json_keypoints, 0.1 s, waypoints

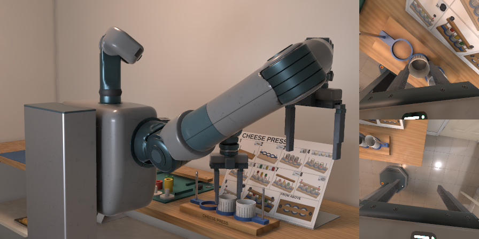R 352 -482 330, 0 0 -100, 0 -100 0, 128. L 510 -64 67, 0 0 -100, 74 -67 0, 64. Base. Camera -814 -1181 592, 69 71 -14, 72 -70 1
{"right": {"points": [351.8, -482.6, 450.2, 351.6, -408.4, 330.4, 351.6, -556.4, 330.1]}, "left": {"points": [509.6, -63.9, 187.5, 541.0, -92.0, 67.5, 478.5, -35.8, 67.4]}, "base": [0.0, 0.0, 0.000]}

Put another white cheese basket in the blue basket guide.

{"right": {"points": [352.0, -482.4, 450.1, 351.9, -408.3, 330.1, 351.9, -556.3, 330.0]}, "left": {"points": [510.0, -64.9, 185.6, 546.3, -97.1, 65.3, 473.5, -31.5, 65.8]}, "base": [-0.1, -0.1, 0.000]}
